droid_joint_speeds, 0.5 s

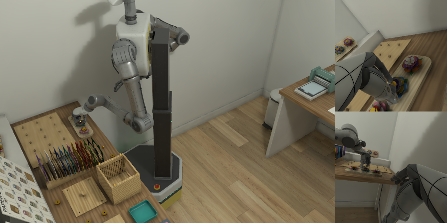R joints -55 37 -25 134 106 -5 -76, 161 -141 58, 32 54 -78, 87 16 47, 104, tips 9 -10 133, 25 112 135, 6 113 135, -11 113 131. L joints -17 19 -40 120 -26 -63 50, 401 160 34, 12 -5 -99, -99 -7 -11, 0, tips 18 -39 122, 19 -63 123, 7 -47 74, -11 -45 65. Torso joints 868. Base. Camera -226 1709 1349, 3 -79 -62, -100 -4 0

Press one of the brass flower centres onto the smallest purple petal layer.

[0.00, 0.00, 0.00, 0.00, 0.00, 0.00, 0.00, 0.00, 0.000, 0.000, 0.000, 0.000, 0.000, 0.000, 0.000, 0.000, 0.000, 0.000, 0.000, 0.000, 0.01, 0.00, 0.00, 0.03, 0.01, -0.04, -0.02, 1.00, 0.000, 0.000, 0.000, 0.000, 0.000, 0.000, 0.000, 0.000, 0.000, 0.000, 0.000, 0.000, 0.000, 0.000, 0.000, 0.000]
